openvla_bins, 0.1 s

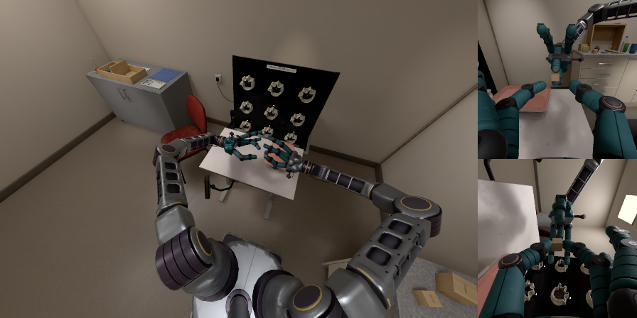R 199 -26 1086, -89 -31 35, -9 -62 -78, 20, tips 0 -26 232, 37 124 232, 0 22 234, -37 125 232. L 114 -50 1106, 93 30 -23, -38 74 -55, 54, tips 0 43 232, 37 -163 207, 0 -40 234, -37 -164 207. Camera 1802, 0 -60 -80

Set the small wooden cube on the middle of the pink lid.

135 125 130 122 138 120 6 128 128 128 128 128 128 128 128 128 128 128 128 115 123 131 128 128 128 71 128 128 128 128 128 128 128 128 128 128 128 128
